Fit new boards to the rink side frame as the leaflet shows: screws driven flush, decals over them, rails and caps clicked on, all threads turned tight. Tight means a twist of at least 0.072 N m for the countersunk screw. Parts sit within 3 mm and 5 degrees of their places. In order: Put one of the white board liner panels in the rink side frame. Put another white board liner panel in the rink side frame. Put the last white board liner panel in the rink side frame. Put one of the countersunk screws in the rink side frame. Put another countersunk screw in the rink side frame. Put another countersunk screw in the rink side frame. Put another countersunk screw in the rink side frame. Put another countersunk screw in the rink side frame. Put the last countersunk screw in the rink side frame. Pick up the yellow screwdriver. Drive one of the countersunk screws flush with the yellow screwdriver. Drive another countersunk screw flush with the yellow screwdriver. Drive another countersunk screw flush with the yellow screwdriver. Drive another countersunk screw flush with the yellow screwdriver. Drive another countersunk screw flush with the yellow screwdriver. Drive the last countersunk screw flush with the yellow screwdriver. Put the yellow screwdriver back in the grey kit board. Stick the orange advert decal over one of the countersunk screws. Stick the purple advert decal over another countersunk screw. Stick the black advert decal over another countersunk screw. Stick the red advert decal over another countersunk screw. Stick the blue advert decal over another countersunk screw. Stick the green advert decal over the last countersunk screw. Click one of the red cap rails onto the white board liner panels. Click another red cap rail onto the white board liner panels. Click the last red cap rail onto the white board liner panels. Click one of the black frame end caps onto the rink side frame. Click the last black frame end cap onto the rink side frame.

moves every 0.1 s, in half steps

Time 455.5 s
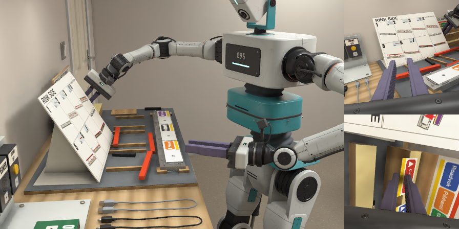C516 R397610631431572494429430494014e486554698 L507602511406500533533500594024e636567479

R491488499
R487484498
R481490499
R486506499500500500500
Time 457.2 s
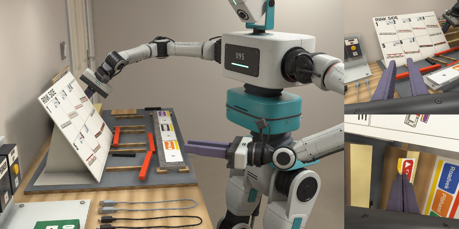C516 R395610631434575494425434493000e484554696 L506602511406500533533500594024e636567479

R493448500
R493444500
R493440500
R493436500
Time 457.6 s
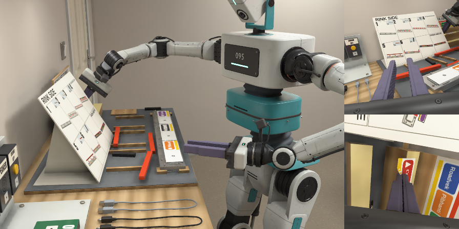C516 R395610631436576494424435493000e484553695 L506602511406500533533500594024e636567479

R493432500
R498440499
R502496501
hold
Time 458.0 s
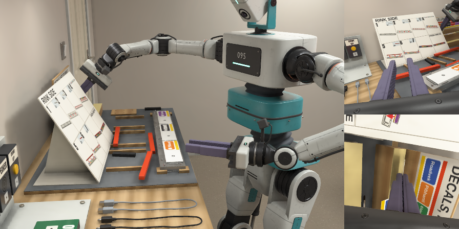C516 R394600631431572494428431494000e485552696 L507602511406500533533500594024e636567479

hold
hold
R500500500
R504500501
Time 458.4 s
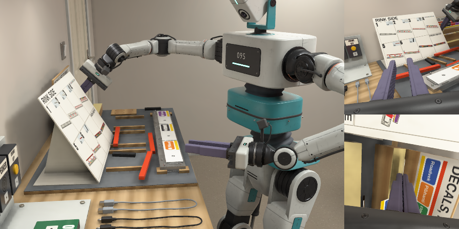C516 R394600631431572494428430494000e485552696 L507602511406500533533500594024e636567479

R526498504499500494500
R553494509501500488500
R580490516503500482500e520482530
R599490518502500477500
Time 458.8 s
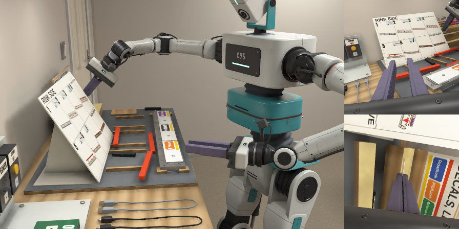C516 R405599633436577494423436493000e487550700 L507602511406500533533500594024e636567479

R606490518502500474500
R609492517502500474500
R609492517503500475500
R610498519503500475500
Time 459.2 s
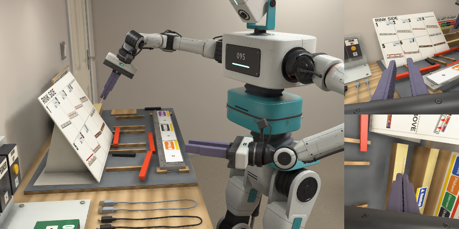C516 R425597636449586495415449492000e493548707 L507602511406500533533500594024e636567479

R609506520503500472500
R607518519503502472500
R606528518503502475500
R606536518503500475500
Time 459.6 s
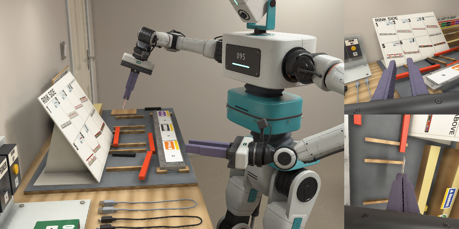C516 R451600641467594497406466492000e498549713 L507602511406500533533500594024e636567479

R606538518502500474500
R604540517502500474500
R601538517503500475500
R594536517502500477500
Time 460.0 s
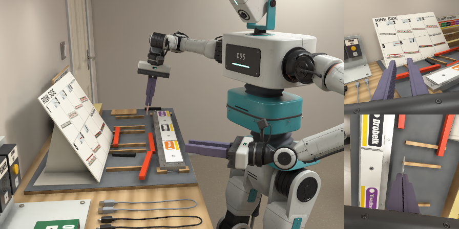C516 R473609645483599499402483491000e503551718 L507602511406500533533500594024e636567479

R572528513501500481500
R549518508501500488500
R525508503500500493500
hold
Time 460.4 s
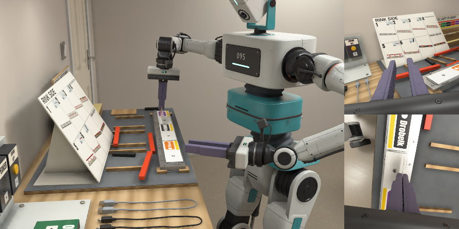C516 R485613647492600499401492491000e506552720 L507602511406500533533500594024e636567479

R502500501
R500500500
R500502500
R500514500
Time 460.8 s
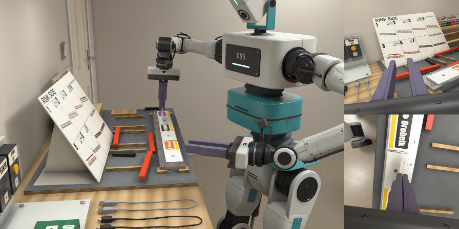C516 R485613647493600499401493491000e506553720 L507602511406500533533500594024e636567479

R503526500
R519528501
R532526504
R528528503
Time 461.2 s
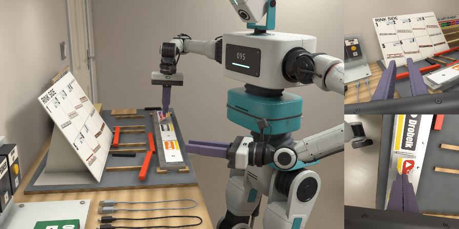C516 R489619647493600499401493491000e508553721 L507602511406500533533500594024e636567479

R514524501
R503520500
R500516500
R500514500
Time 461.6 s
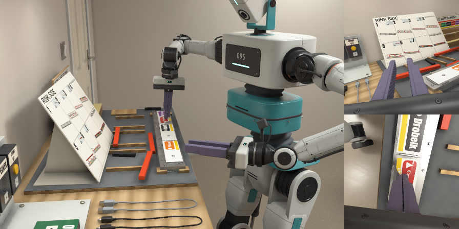C516 R490623647493600499401493491000e508554722 L507602511406500533533500594024e636567479

R500510500
R500506500
hold
hold
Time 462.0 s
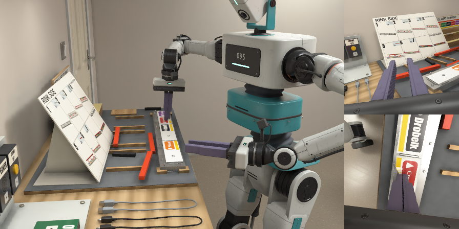C516 R490625647493600499401493491000e508554722 L507602511406500533533500594024e636567479

hold
R497498500500500493500
R498500499502500487500e486494492
R498508499501500488500
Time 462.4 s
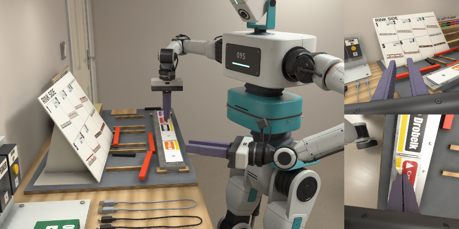C516 R490625647499600500400499491000e507554721 L507602511406500533533500594024e636567479

R500516500
R502520501
R502524501
R502526501
hold
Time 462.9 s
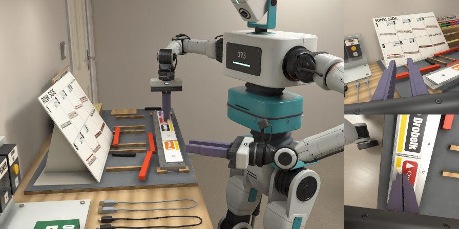C516 R490625647499600500400499491000e506554720 L507602511406499533533500594024e636567479

hold
R502512501
R502498501
R502496501
hold
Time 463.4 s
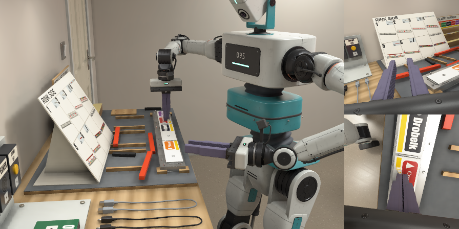C516 R490625647500600500400500491000e506554720 L507602511406500533533500594024e636567479

hold
hold
R502496501500500500538
hold
hold
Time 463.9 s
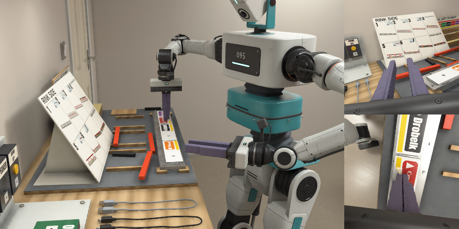C516 R490625647500600500400500491001e506554720 L507602511406500533533500594024e636567479

hold
hold
hold
hold
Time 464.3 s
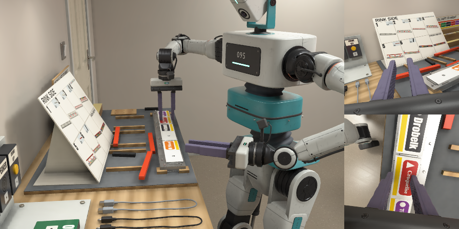C516 R490624647500600500400500491038e507554721 L507602511406500533533500594024e636567479

R497496500
R496490499500500500473
R491494499
R488502499
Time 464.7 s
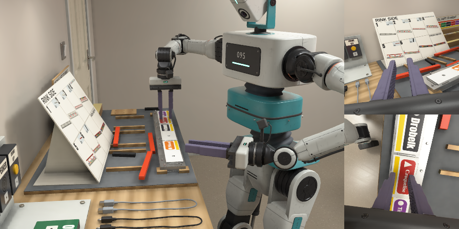C516 R489623647500600500400500491028e506554720 L507602511406500533533500594024e636567479

R493518500
R500526497
R502508487
R503494472
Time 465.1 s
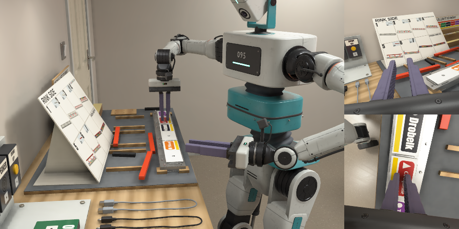C516 R488625646500600500400500491011e505554719 L507602511406500533533500594024e636567479

R503494462e466492472 Le498500499
R503498465
R501510478
R501520496
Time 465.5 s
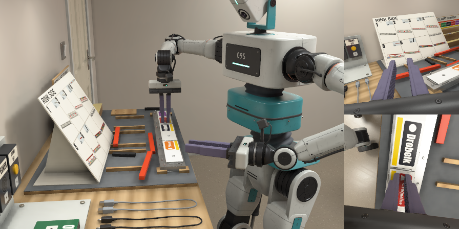C516 R489625640500600500400500491011e499553714 L507602511406500533533500594024e636567479

R499506514
R497494535
R492492569
R493496584
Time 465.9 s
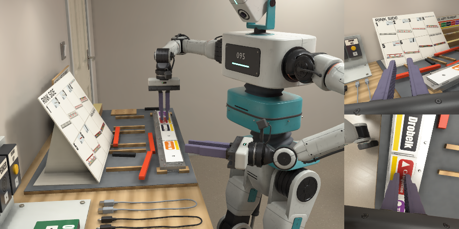C516 R487624650500600499400500491011e506553720 L507602511406500533533500594024e636567479

R497510558
R500520520
R499516502
hold
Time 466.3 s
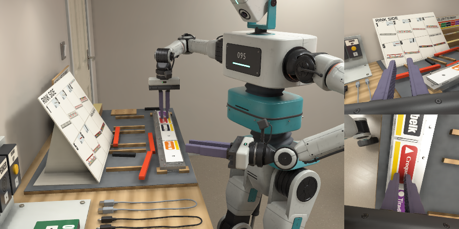C516 R487625654500600500400500491011e514554725 L507602511406499533533500594024e636567479

hold
hold
R492490501502500501503
R480468503499500504500
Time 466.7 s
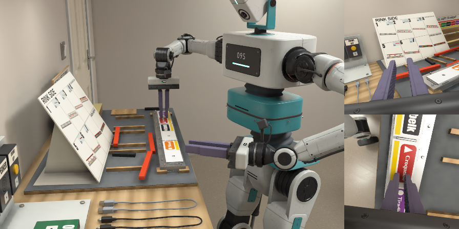C516 R486623655499600500400499491011e513554725 L507602511406500533533500594024e636567479

R448462504498500513500
R415474505499500522500
R394482506498500526500
R390484509497500528500
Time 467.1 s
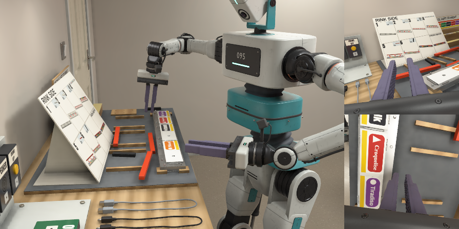C516 R470618656486599499401486491014e512553724 L507602511406500533533500594024e636567479

R389482510499500529500
R388482507498500530500
R388482507498500530500
R387482509498500530500
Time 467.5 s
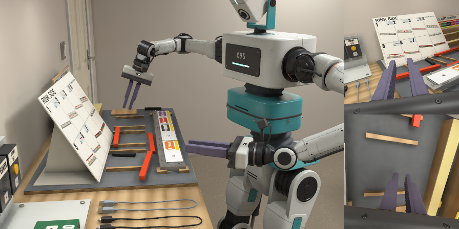C516 R443614658464593497407463492014e510553723 L507602511406500533533500594024e636567479

R387482509496500529500
R390482509496500529500
R390480509498500530500
R390480509498500530500e479496485 Le500502500
